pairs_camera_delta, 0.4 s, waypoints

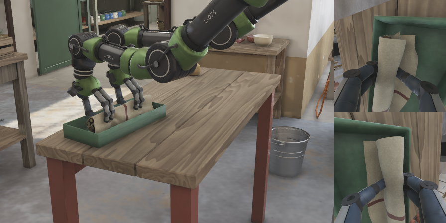R -112 -18 1451, 44 90 -1, 69 -35 -63, 12, tips 0 -14 144, 12 15 146, -12 15 146. L -198 23 1336, 46 89 2, -72 36 59, 14, tips 0 14 144, 12 -16 147, -12 -18 146. Base. Camera 511, -1 -94 -33

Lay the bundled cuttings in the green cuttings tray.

R: position x=+8 y=+19 z=+1 rotation rx=-0.2 ry=+0.1 rz=-0.3 grip=-11 thumb thumb_x=+0 thumb_y=+7 thumb_z=-3 index index_x=+0 index_y=-5 index_z=-2 middle middle_x=+0 middle_y=-5 middle_z=-2 | L: position x=+8 y=+20 z=+0 rotation rx=-0.2 ry=+0.0 rz=-0.3 grip=-13 thumb thumb_x=+0 thumb_y=-7 thumb_z=-3 index index_x=+0 index_y=+5 index_z=-2 middle middle_x=+0 middle_y=+6 middle_z=-2 | base forward=+0 left=+0 turn_left=+0.0
